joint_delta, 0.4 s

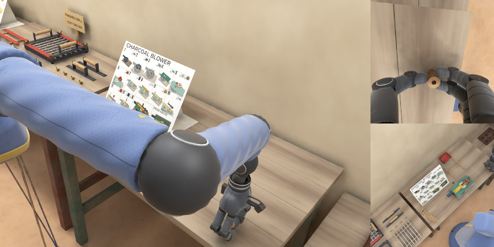R joints 103 81 -126 108 -70 -5 -73, 540 -640 15, -4 -1 -100, -99 -14 4, 11, tips 0 -19 158, 15 14 160, -15 15 160. Torso joints 756. Base. Camera -59 -1086 889, 55 62 -56, 76 -65 4

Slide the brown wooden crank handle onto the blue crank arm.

R507504507504487503501489t500504498i500495498m500494497 B500500500
